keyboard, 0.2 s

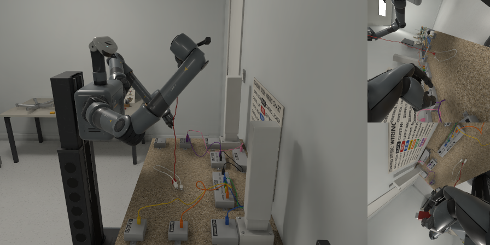R 16 142 1219, -5 -25 97, 11 96 25, 7, tips 17 29 124, 25 59 125, 6 45 64, -14 43 56. L -78 630 1721, 55 83 -13, 0 15 99, 10, tips 17 -28 124, 25 -65 125, 6 -44 75, -13 -40 66. Base. Camera 808, 0 34 94, 100 0 0

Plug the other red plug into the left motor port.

R> x7
